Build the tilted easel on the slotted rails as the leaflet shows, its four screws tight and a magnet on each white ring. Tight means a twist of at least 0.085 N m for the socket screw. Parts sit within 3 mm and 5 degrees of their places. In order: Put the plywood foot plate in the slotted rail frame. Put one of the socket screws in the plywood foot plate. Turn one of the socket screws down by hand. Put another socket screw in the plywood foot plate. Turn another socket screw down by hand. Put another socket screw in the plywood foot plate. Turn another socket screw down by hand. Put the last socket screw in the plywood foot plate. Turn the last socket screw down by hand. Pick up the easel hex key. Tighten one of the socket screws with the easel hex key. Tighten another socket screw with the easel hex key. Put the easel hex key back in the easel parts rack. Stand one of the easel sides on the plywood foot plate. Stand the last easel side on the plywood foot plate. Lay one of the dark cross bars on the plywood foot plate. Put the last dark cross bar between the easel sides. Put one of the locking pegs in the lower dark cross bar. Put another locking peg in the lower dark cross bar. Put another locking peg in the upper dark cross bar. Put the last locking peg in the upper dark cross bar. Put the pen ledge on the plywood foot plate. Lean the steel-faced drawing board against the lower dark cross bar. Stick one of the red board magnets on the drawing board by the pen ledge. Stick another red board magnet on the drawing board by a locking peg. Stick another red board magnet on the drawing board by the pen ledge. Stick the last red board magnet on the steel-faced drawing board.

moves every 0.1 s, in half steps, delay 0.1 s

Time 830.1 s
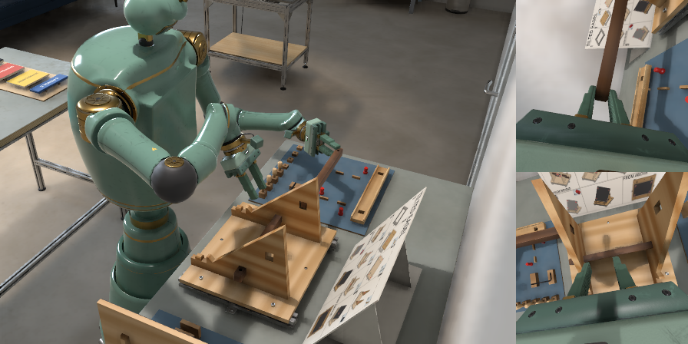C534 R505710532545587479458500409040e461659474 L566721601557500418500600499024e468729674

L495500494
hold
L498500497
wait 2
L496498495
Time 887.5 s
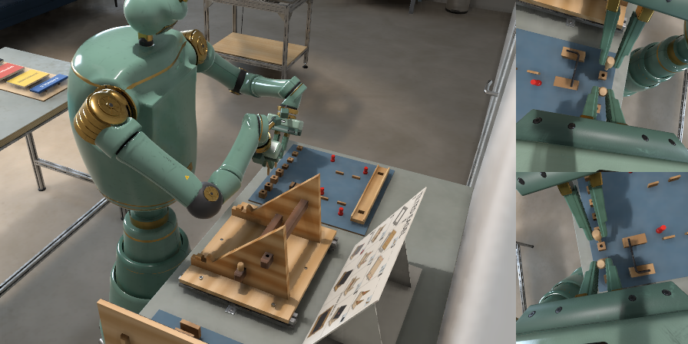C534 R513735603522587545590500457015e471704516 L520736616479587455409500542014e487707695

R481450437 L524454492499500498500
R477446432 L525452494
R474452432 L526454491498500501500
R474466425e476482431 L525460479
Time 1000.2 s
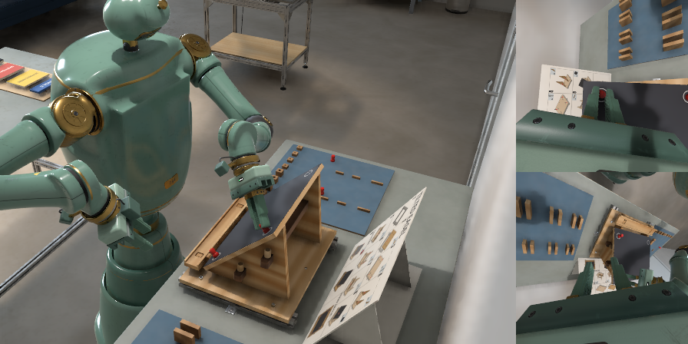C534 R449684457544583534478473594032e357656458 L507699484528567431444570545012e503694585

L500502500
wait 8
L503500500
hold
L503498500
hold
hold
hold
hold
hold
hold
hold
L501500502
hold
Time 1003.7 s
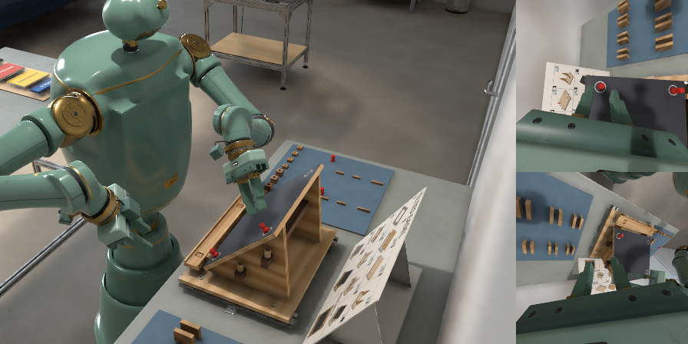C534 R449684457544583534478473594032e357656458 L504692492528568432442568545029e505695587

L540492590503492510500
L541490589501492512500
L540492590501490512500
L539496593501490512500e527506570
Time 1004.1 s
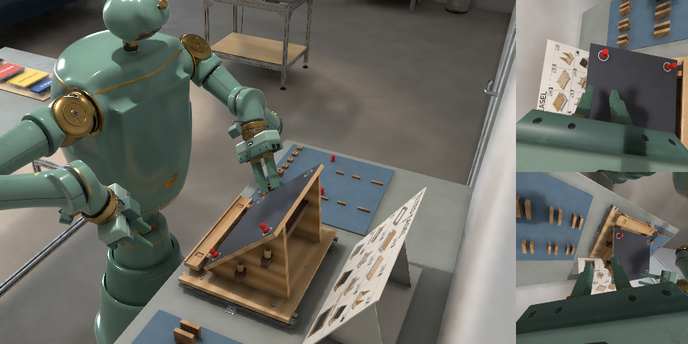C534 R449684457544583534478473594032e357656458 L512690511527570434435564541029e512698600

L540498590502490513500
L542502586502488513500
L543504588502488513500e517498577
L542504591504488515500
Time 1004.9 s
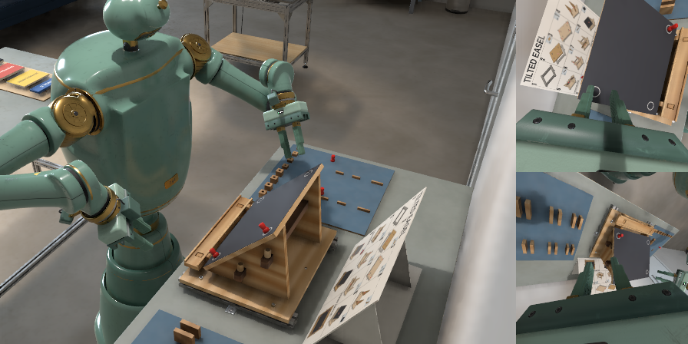C534 R449684457544583534478473594032e357656458 L529690548524576439419550530029e520698634

L537516590501490514500e483502588
L537528587501490514500
L535540584502490513500e465516573
L532546581503490510500
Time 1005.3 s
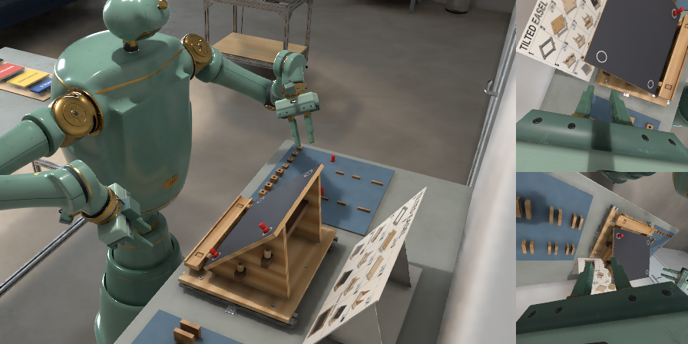C534 R449684457544583534478473594032e357656458 L537693567520578441412541524029e516698652

L533548578501490512500
L532544573501490512500e460514550
L522528546
L509510518502496503500
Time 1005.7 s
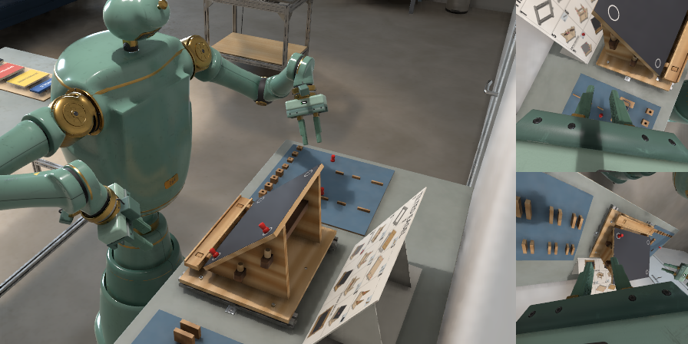C534 R449684457544583534478473594032e357656458 L544703583518580443407533518029e508702666

hold
hold
L514520529502496503500
L528542559500492507500e469514528
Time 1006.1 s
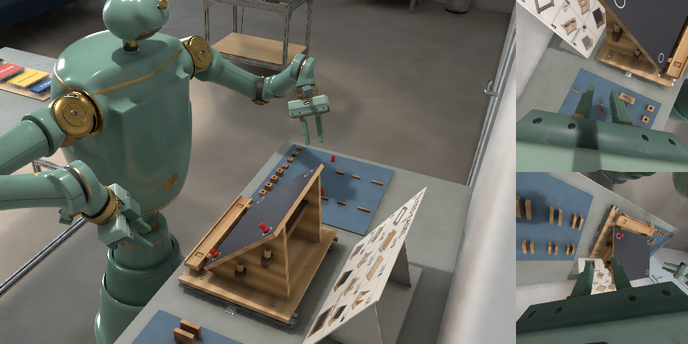C534 R449684457544583534478473594032e357656458 L545704586517581444406531517029e507702667

L533550575500490510500
L530550577501490512500e461514529
L531548579501490512500
L531548579501490512500
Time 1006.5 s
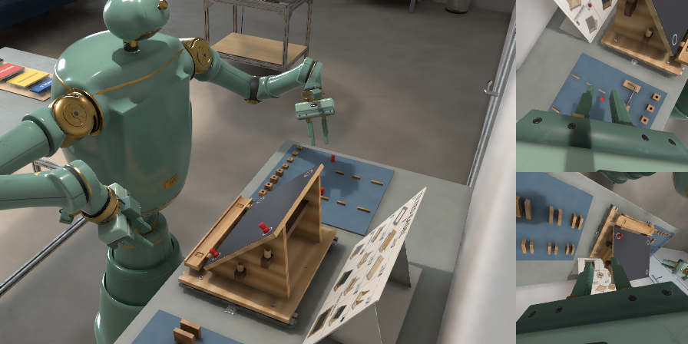C534 R449684457544583534478473594032e357656458 L552714600515583446404525511029e499704673

L534548579503490510500e478506514
L534548579503490510500
L533546578502488513500
L533544578502488513500e496500505
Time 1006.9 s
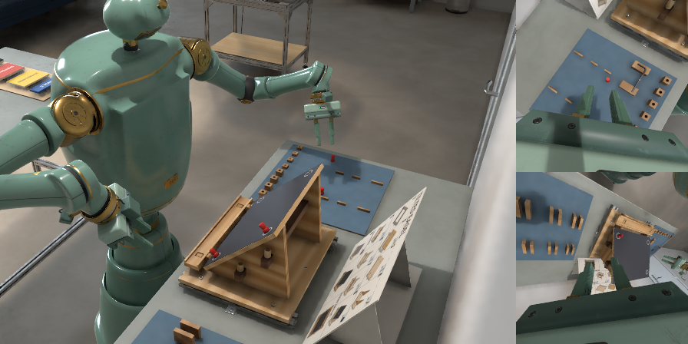C534 R449684457544583534478473594032e357655458 L559724616512584447401517504029e494706677

L533542575503490510500
L531544572503490510500
L524542559502492509500
L516540545502494506500
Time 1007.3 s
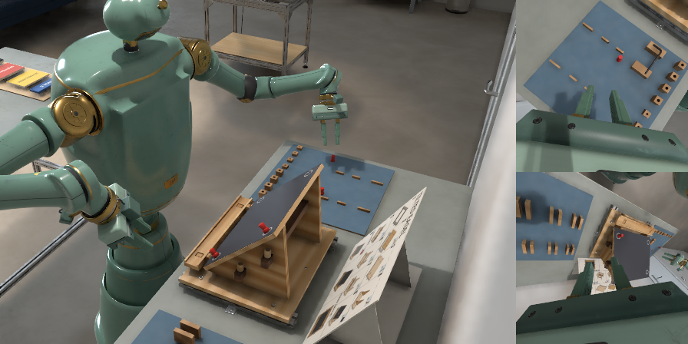C534 R449684457544583534478473594032e357656458 L566733632508585449400507497029e494705678

L513540538502496503500
L515540536502496503500
L516540538501494504500e510506483
L516536538501494504500
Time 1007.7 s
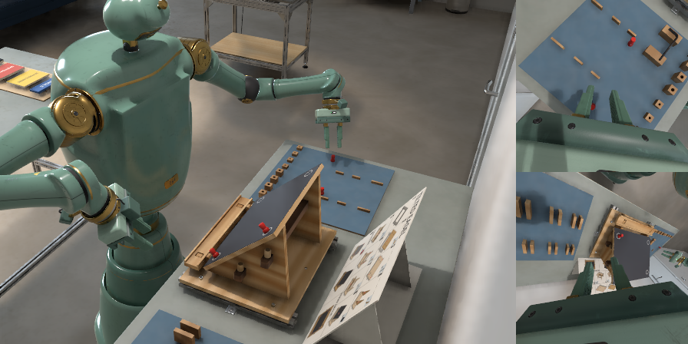C534 R449684457544583534478473594032e357656458 L569742641506586450400504493029e495706677

L511528529
L506518518501498502500
L502510509
L502502503
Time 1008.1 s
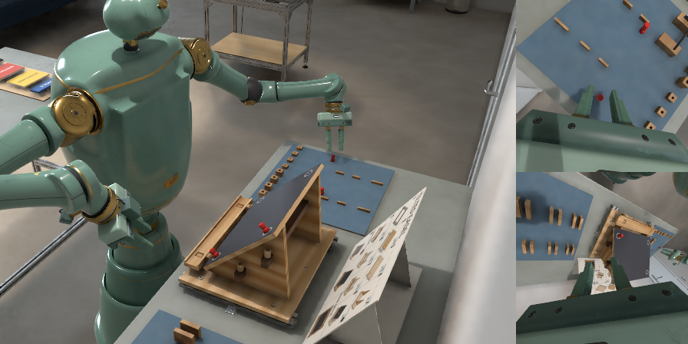C534 R449684457544583534478473594032e357655458 L572748647505586450400501491029e497706674

hold
L500498500
hold
hold
hold
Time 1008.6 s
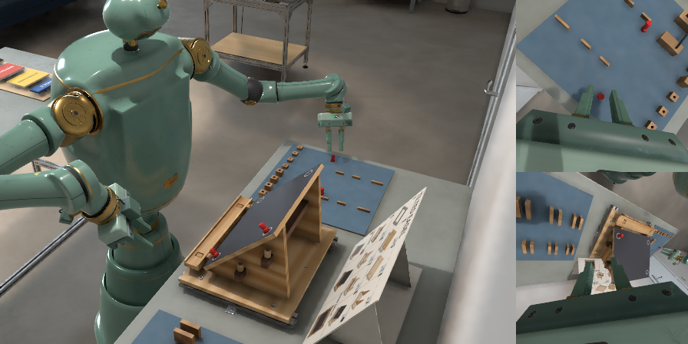C534 R449684457544583534478473594032e357655458 L572749648505586450400501491029e497706674

L500502500
L498506501
L498510501
L498512501
L500512500
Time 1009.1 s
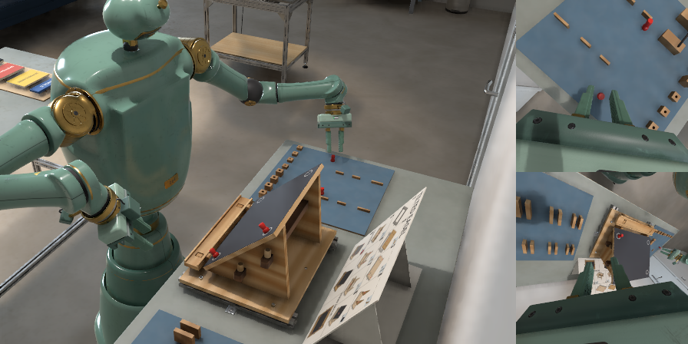C534 R449684457544583534478473594032e357655458 L572750648505586450400501491029e497706674

L498510501
L497510500
L497510500501500502500
L498510501
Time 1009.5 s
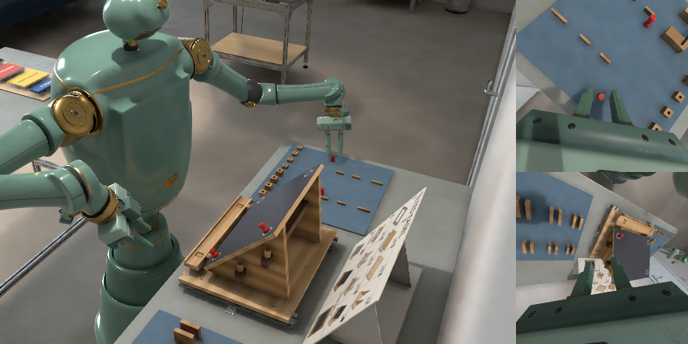C534 R449684457544583534478473594032e357655458 L572753648505586450400501491029e497707673

L498510501
L498512501
L498512501
L498510501
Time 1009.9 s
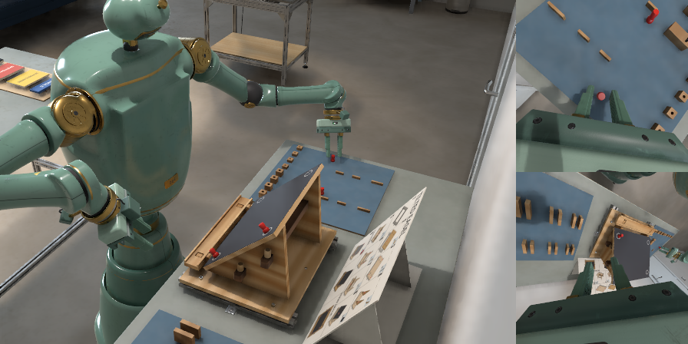C534 R449684457544583534478473594032e357655458 L572755648505587450400500491029e497708672

L498508501
L498506501
hold
L500500500
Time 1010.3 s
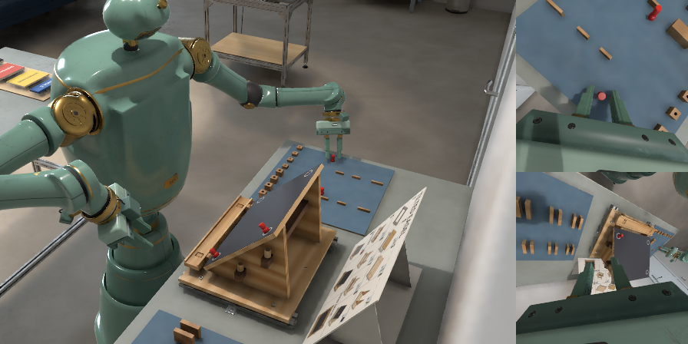C534 R449684457544583534478473594032e357655458 L571757648505587450400500491029e497708672

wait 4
L500500500500500500495
hold
L500498500500500500495
hold
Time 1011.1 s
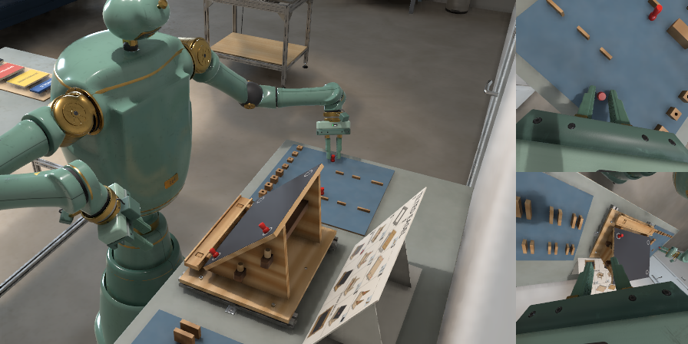C534 R449684457544583534478473594032e357655458 L571757648505587450400500491024e497708671

L498500501500500500495
hold
L500500500500500500495
L500498500
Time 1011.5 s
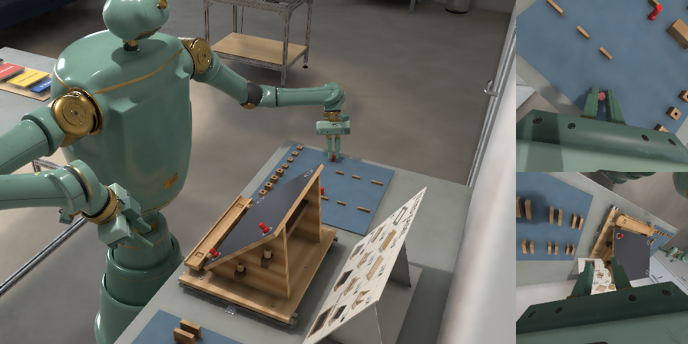C534 R449684457544583534478473594032e357655458 L571757648505587450400500491014e497708672

hold
hold
L500500500500500500496
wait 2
L498484501
L498470501
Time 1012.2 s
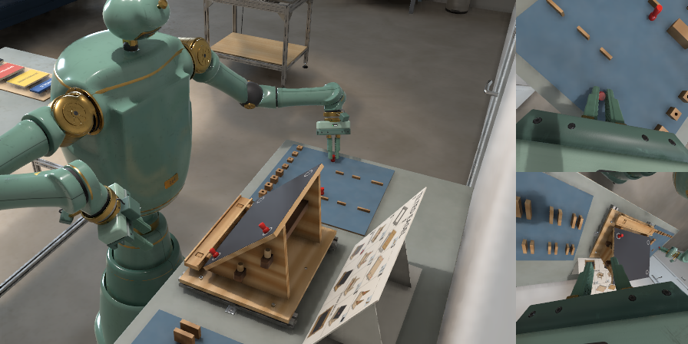C534 R449684457544583534478473594032e357655458 L572757648505587450400500491012e497708671

L498456501
L498450497
L487452480502512496500e496496511
L476462461504522492500
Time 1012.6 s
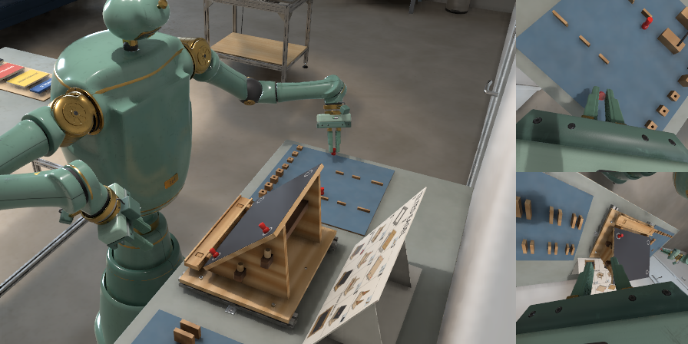C534 R449684457544583534478473594032e357655458 L571749648505587451400500490012e497706675

L469464448506528488500
L467464445506530488500
L467464445506530488500
L468466444506532488500
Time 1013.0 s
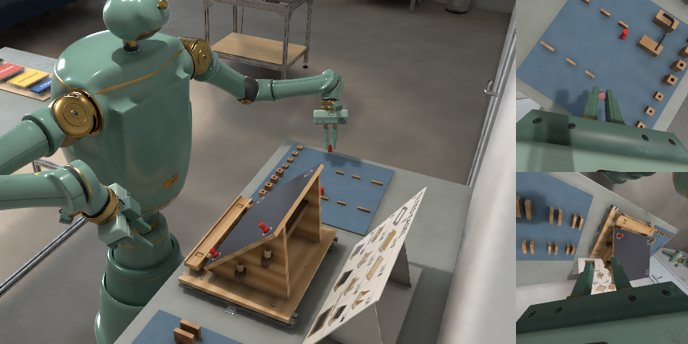C534 R449684457544583534478473594032e357656458 L565741638504589454401509509012e494706677

L469468441506532488500e503498498
L468468439506530488500
L465468439508530487500
L465468439508532487500
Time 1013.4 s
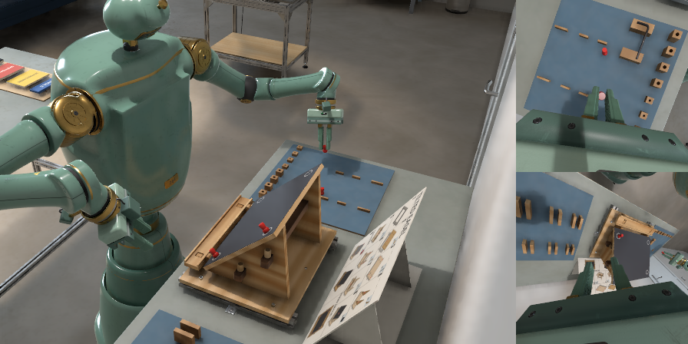C534 R449684457544583534478473594032e357655458 L559734626502591458406516531012e495705677

L466466441506530488500e518494491
L465466443506530488500
L465470446506530488500
L463476450506530488500
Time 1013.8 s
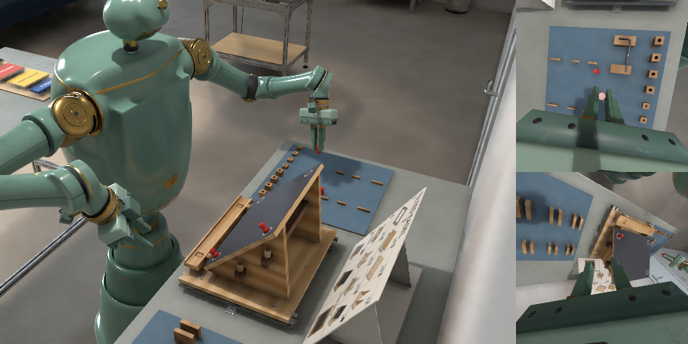C534 R449684457544583534478473594032e357656458 L551727614502593463418523552012e498704676

L461484457506530488500e512500486
L457492462506530488500
L457496465506530488500
L457498465508530487500
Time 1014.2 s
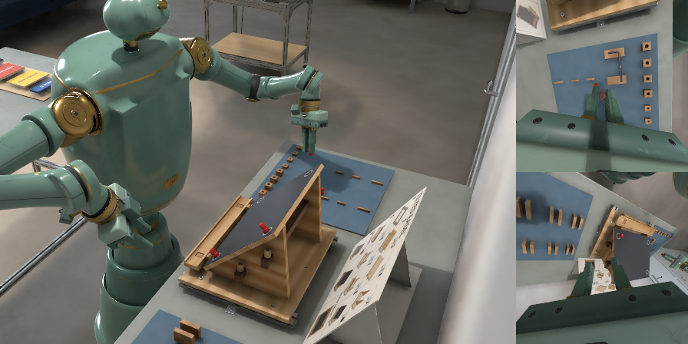C534 R449684457544583534478473594032e357656458 L543724604503594467434527570012e501703674

L458496464508530487500
L462496466506528488500e512506479
L476498478504518495500
hold
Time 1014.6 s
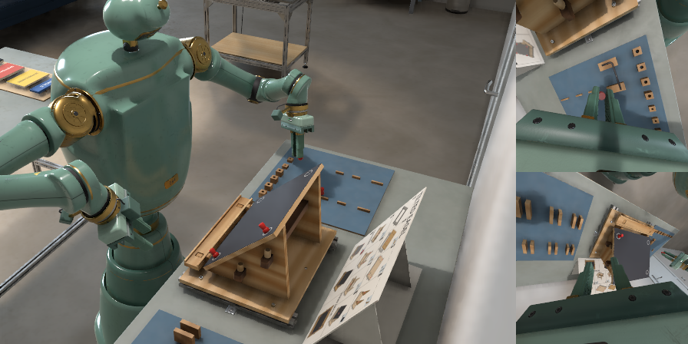C534 R449684457544583534478473594032e357656458 L534723597506596472453528584012e503703670

L498498501
hold
L496498498500502497500
L484498485504514492500
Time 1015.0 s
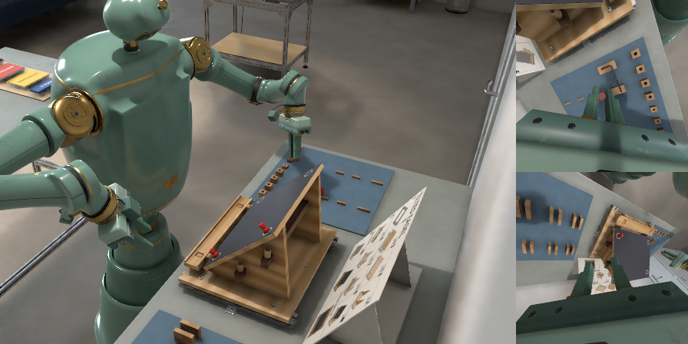C534 R449684457544583534478473594032e357656458 L533723596505596472456528585012e504703670

L467498472507524490500
L459500465508528487500e511506472
L457500465508530487500
L457498465506530488500
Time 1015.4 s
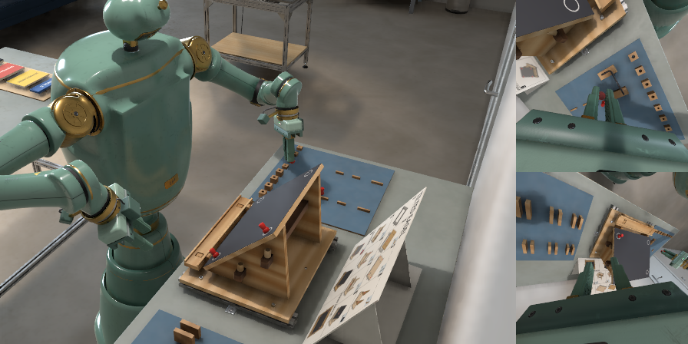C534 R449684457544583534478473594032e357656458 L528723592508596475468527591012e506704666

L458498467507530490500
L457498465508530487500
L455498463508530487500
L455496463506530488500e527488460
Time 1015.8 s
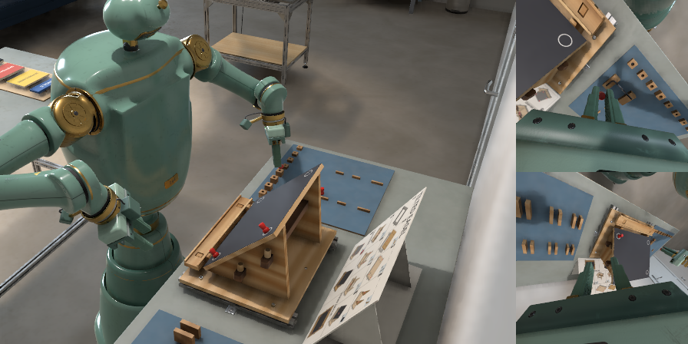C534 R449684457544583534478473594032e357656458 L518723584513597478494523597012e509704659

L459496465507530490500
L465502466506524491500e526482458
L472508466504518492500
L478514464502512496500e509500461
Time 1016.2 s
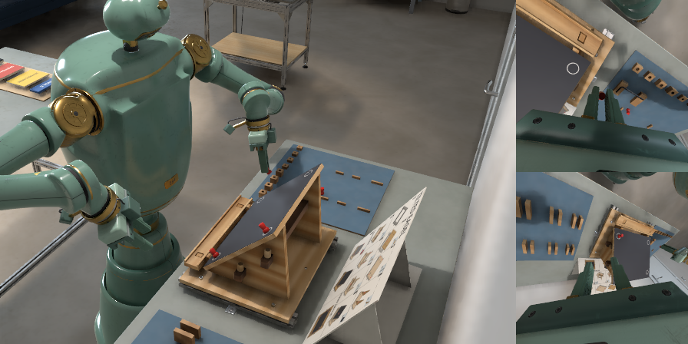C534 R449684457544583534478473594032e357656458 L510723576517597480516517597012e515701650

L484518462500510497500e507502462
L487520462500508497500
L486520461502508496500
L487518462502508496500
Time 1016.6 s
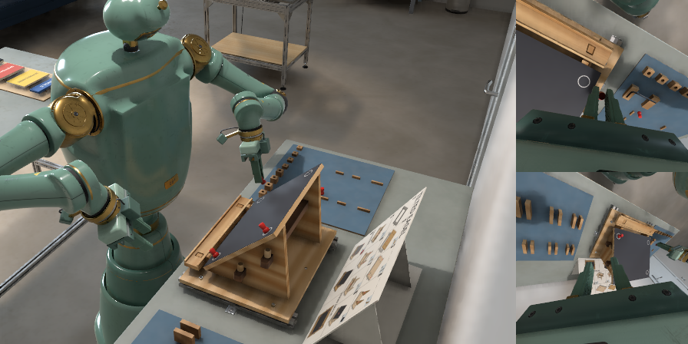C534 R449684457544583534478473594032e357656458 L506727568518596481524515596012e517702642

L487516465500508497500
L488512474500506497500
L494508482500504497500
hold
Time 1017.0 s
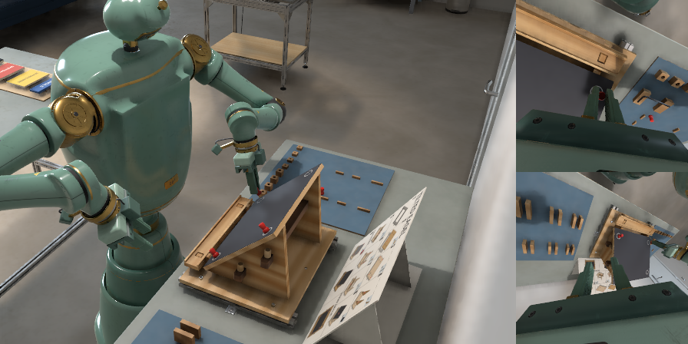C534 R449684457544583534478473594032e357656458 L503730561520596481530513595012e515705634

L499500498
hold
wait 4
L500502500
L500506497e489510498
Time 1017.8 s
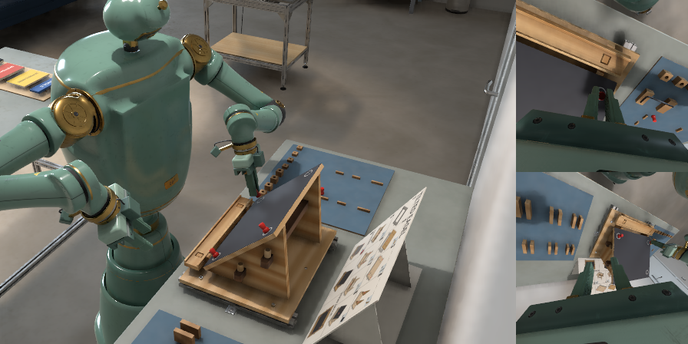C534 R449684457544583534478473594032e357656458 L503731560520596481531512594012e515705633

L501510494
L501510494
L502506496
L502502499
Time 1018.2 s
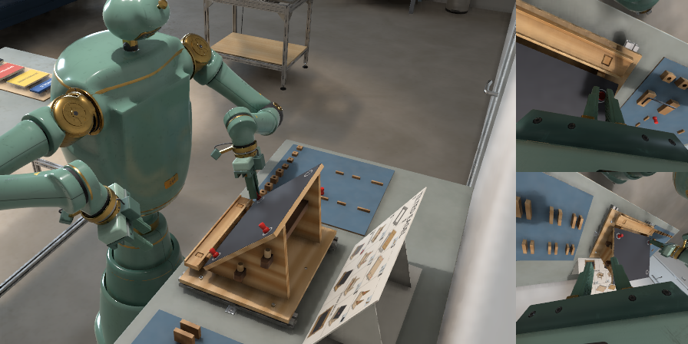C534 R449684457544583534478473594032e357656458 L503733559520596481531512594012e513707632

hold
hold
L501500502
hold
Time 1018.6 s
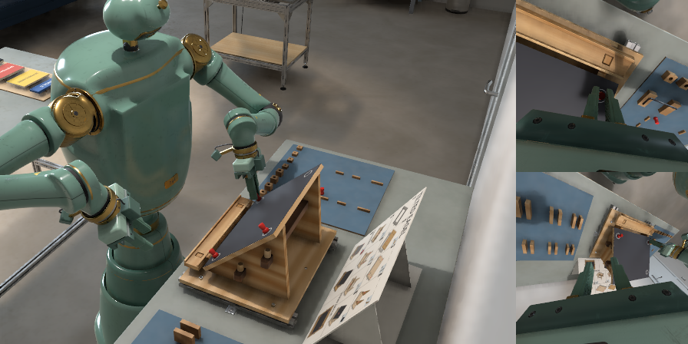C534 R449684457544583534478473594032e357656458 L503733558520596481531512594012e512708632

hold
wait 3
L500498500
L500498497
L500500497
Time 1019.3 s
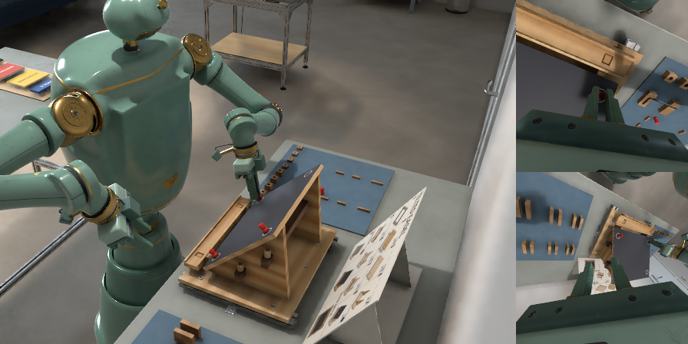C534 R449684457544583534478473594032e357656458 L504733558520596481531512594012e512708632

hold
L500502500
L502502499
hold
L503502500
hold
L500500500
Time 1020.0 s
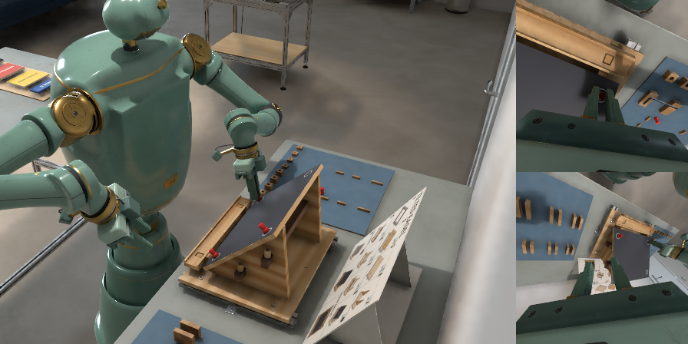C534 R449684457544583534478473594032e357656458 L504733558520596481531513594012e512708632

hold
hold
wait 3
L500500500500500500517
hold
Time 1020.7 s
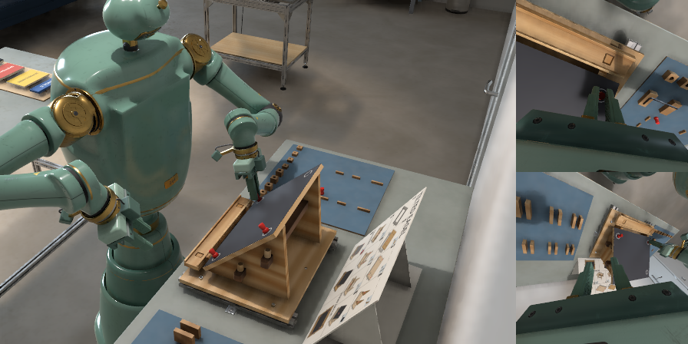C534 R449684457544583534478473594032e357656458 L504733558520596481531512594012e512708632

hold
hold
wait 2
L492492503
L485482506
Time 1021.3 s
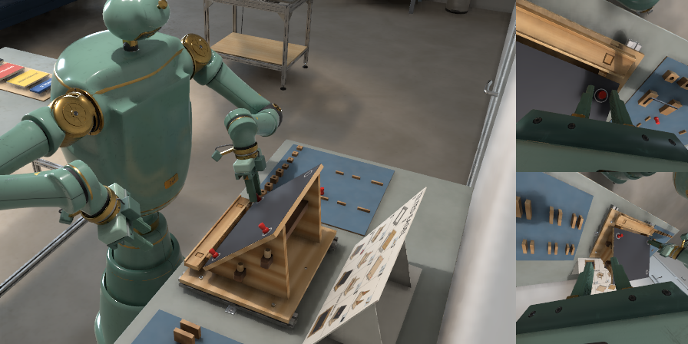C534 R449684457544583534478473594032e357656458 L504733558520596481531512594029e512708632

L481476512e526466498
L480474517500498503500e532456503
L500482527499490508500
L523492538498480517500
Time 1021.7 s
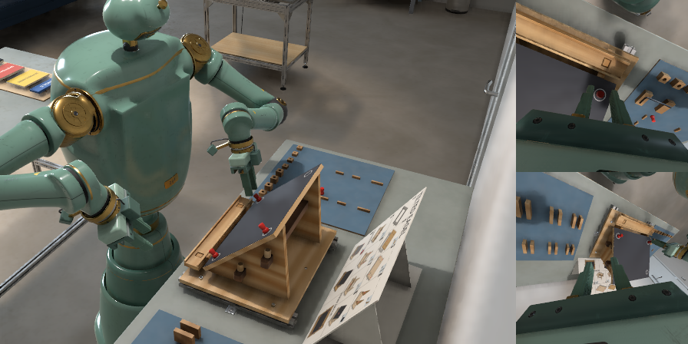C534 R449684457544583534478473594032e357656458 L500729560520596481530513594029e517702632

L535498547498474521500
L536498548498474521500
L535496547497474520500
L535498544497474520500
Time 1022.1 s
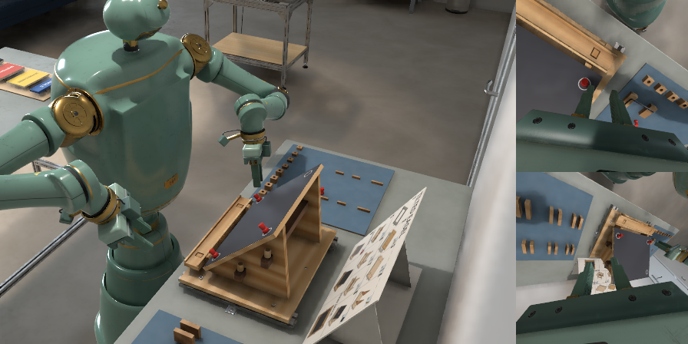C534 R449684457544583534478473594032e357656458 L506728569510598482512517598029e518698644

L540504540497472520500e486494555
L545510534497474520500
L548514531498474521500
L549514529497474520500
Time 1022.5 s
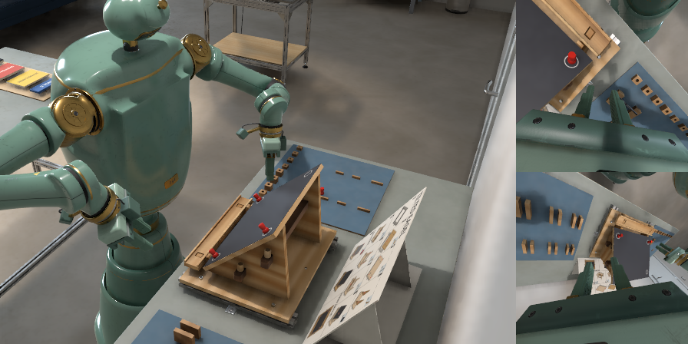C534 R449684457544583534478473594032e357656458 L515728577499598480490519598029e516697656

L550516527497474520500
L550516527497474520500
L550516527497474520500e489502518
L547518527497474520500
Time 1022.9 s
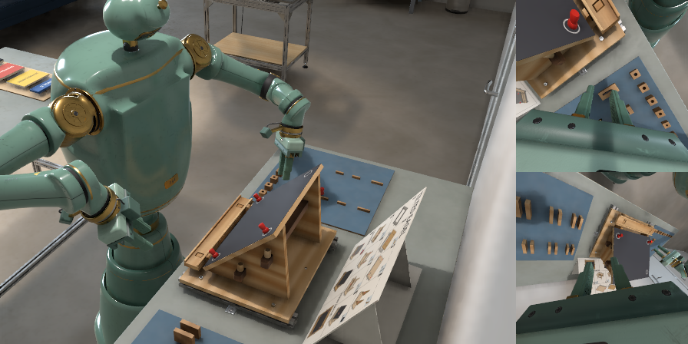C534 R449684457544583534478473594032e357656458 L525732583488597477469518593029e513696663

L547520527499474518500
L550520527499472518500
L550518527497474520500
L549516526496474518500
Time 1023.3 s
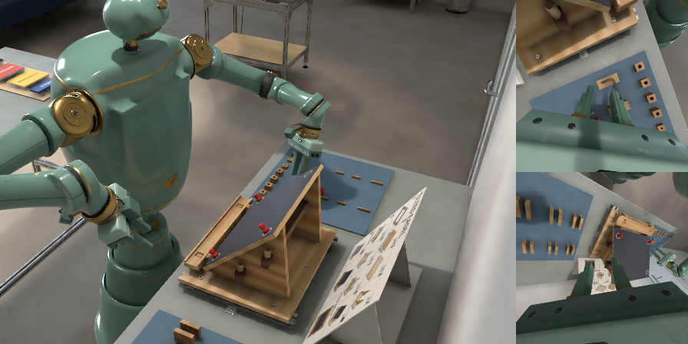C534 R449684457544583534478473594032e357656458 L536736589479594473448513585029e512696665

L549516526496474518500
L546518525499474518500
L542522523499478516500
L537530520498484511500
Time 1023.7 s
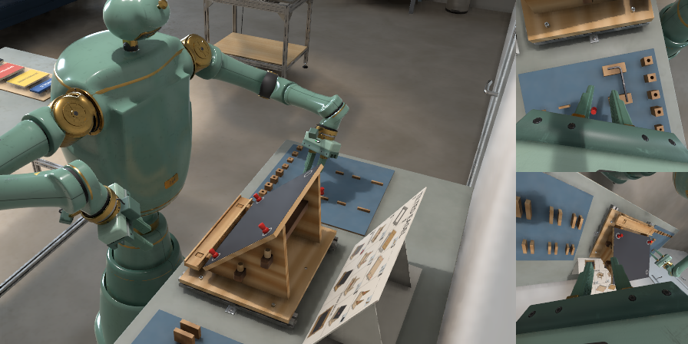C534 R449684457544583534478473594032e357656458 L546740594471589466432506573029e512695665

L533536521499488508500
L530536520499490506500
L524528515501492504500
L516518508500494503500
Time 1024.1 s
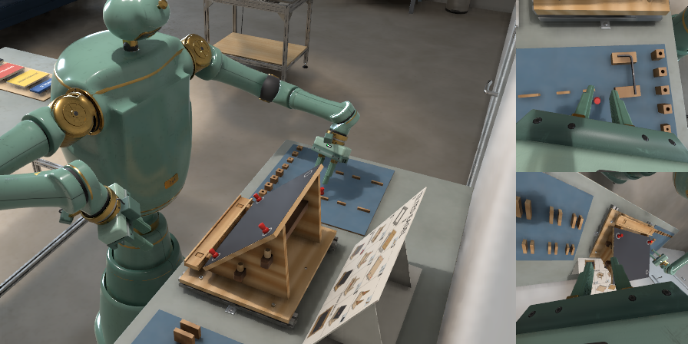C534 R449684457544583534478473594032e357656458 L554747598468587462425501566029e513697662

L507510502
hold
hold
hold
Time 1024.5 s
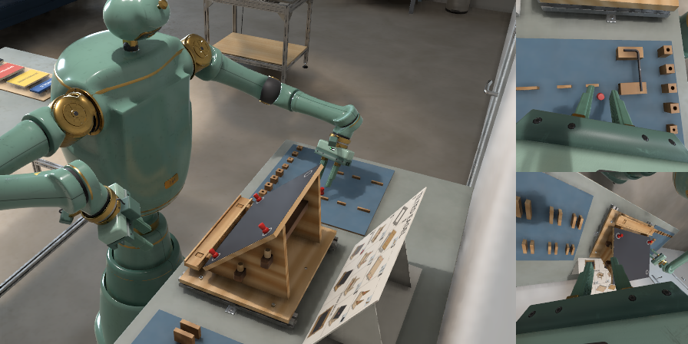C534 R449684457544583534478473594032e357656458 L556750599468586461423500564029e513698660

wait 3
L498502501
L500506503
L501510502
L500510500
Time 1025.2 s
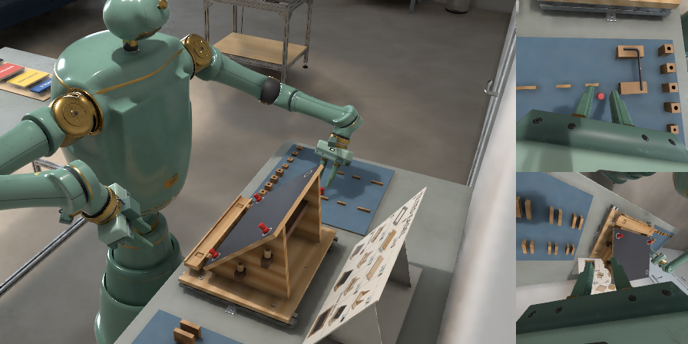C534 R449684457544583534478473594032e357656458 L556751600468586461423500564029e513698660

L500510500
L498510501
L498512501
L500512500
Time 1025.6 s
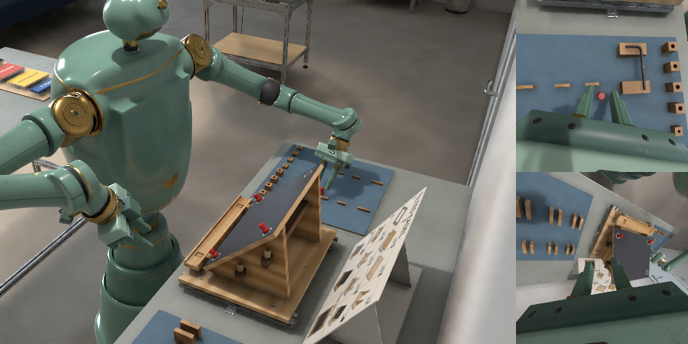C534 R449684457544583534478473594032e357656458 L556753600468586461423500564029e513699659

L501510502
L501510502502500499500
L500510503
L498512501
